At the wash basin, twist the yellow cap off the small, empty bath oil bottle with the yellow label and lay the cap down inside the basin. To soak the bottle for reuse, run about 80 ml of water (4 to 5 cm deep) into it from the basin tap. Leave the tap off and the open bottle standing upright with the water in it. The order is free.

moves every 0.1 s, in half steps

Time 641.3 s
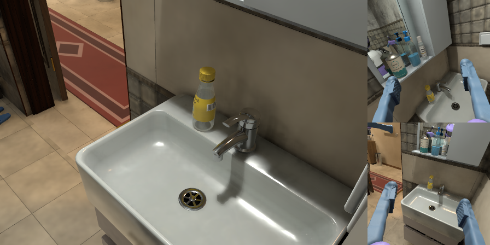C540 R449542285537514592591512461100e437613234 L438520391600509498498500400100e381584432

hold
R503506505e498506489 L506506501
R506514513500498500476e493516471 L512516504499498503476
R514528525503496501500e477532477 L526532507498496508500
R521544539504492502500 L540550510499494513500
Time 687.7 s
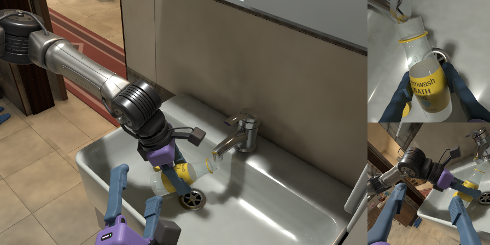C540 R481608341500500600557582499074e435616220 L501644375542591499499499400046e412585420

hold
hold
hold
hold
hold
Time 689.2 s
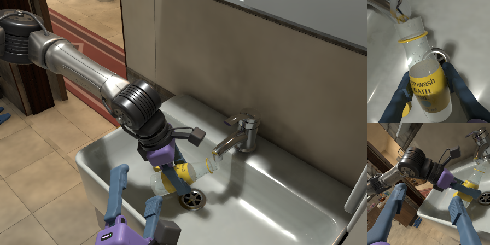C540 R481608341500500600557582499074e435616220 L501644375542591499499499400046e412585420

hold
hold
hold
hold
hold
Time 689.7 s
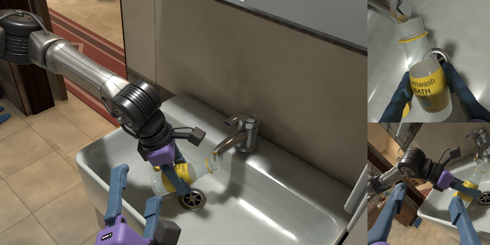C540 R481608341500500600557582499074e435616220 L501644375542591499499499400046e412585420

hold
hold
hold
hold
hold
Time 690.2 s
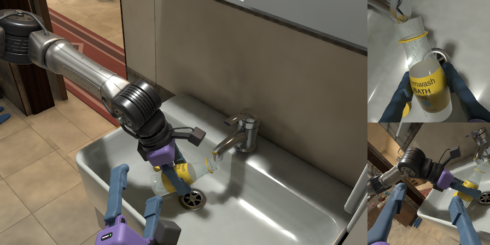C540 R481608341500500600557582499074e435616220 L501644375542591499499499400046e412585420

hold
hold
hold
hold
hold
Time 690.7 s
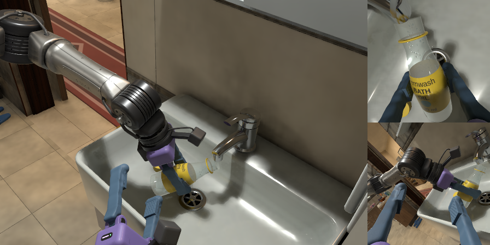C540 R481608341500500600557582499074e435616220 L501644375542591499499499400046e412585420

hold
hold
hold
hold
hold
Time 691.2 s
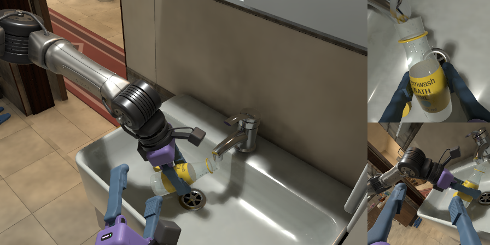C540 R481608341500500600557582499074e435616220 L501644375542591499499499400046e412585420

hold
hold
hold
hold
hold
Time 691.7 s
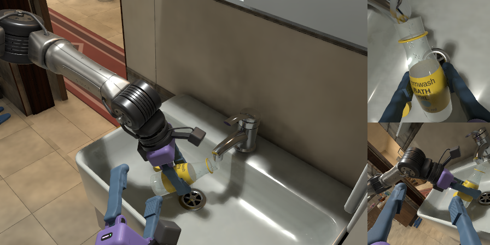C540 R481608341500500600557582499074e435616220 L501644375542591499499499400046e412585420

hold
hold
hold
hold
hold
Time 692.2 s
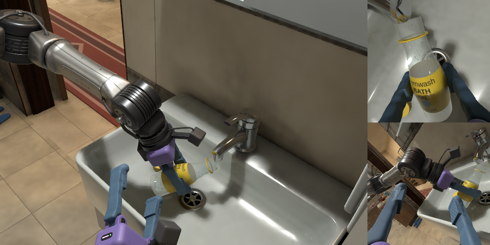C540 R481608341500500600557582499074e435616220 L501644375542591499499499400046e412585420

hold
hold
hold
hold
hold
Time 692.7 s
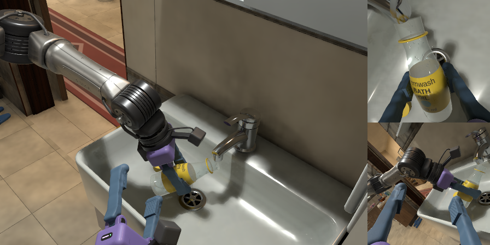C540 R481608341500500600557582499074e435616220 L501644375542591499499499400046e412585420

hold
hold
hold
hold
hold
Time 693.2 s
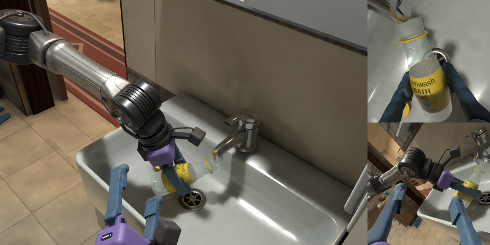C540 R481608341500500600557582499074e435616220 L501644375542591499499499400046e412585420

hold
hold
hold
hold
hold
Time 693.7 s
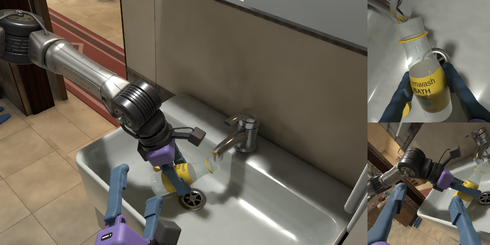C540 R481608341500500600557582499074e435616220 L501644375542591499499499400046e412585420

hold
hold
hold
hold
hold
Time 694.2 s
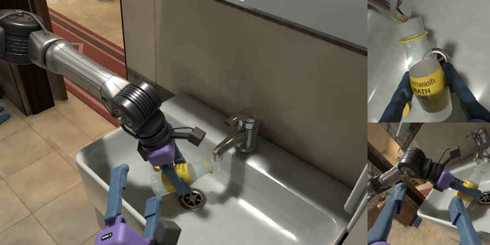C540 R481608341500500600557582499074e435616220 L501644375542591499499499400046e412585420

hold
hold
hold
hold
hold
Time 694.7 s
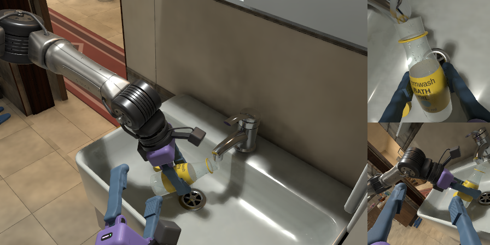C540 R481608341500500600557582499074e435616220 L501644375542591499499499400046e412585420

hold
hold
hold
hold
hold
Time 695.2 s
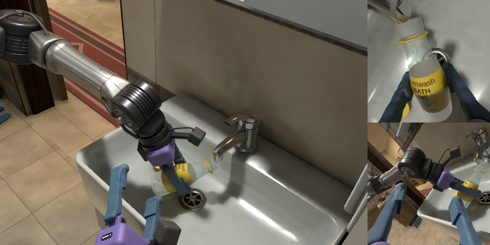C540 R481608341500500600557582499074e435616220 L501644375542591499499499400046e412585420

hold
hold
hold
hold
hold
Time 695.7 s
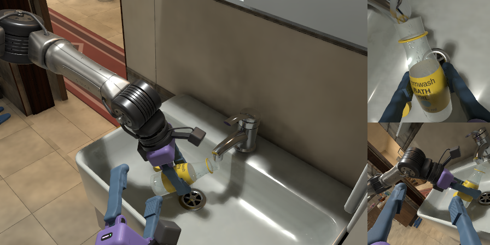C540 R481608341500500600557582499074e435616220 L501644375542591499499499400046e412585420

hold
hold
hold
hold
hold
